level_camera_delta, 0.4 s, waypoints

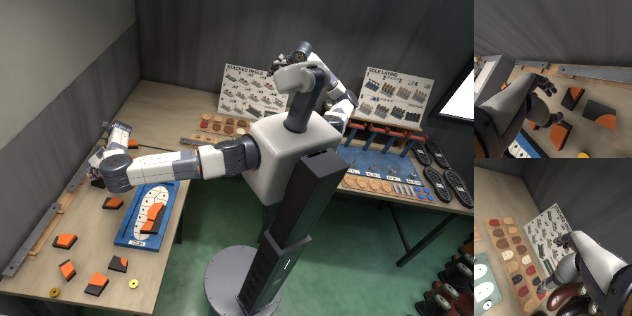R 313 688 1349, 0 100 0, -50 0 86, 96, tips 15 -12 123, 21 106 124, 4 106 125, -13 107 122, -28 104 102. L -421 980 857, 3 100 3, 73 -5 68, 45, tips 15 -17 124, 24 -77 125, 6 -77 125, -10 -40 66, -22 -39 59. Camera 1066, 11 68 73, 99 -16 0

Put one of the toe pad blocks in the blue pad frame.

R500500500 L472508506500442500499t500500500i500500500m500500500r500500500l500500500
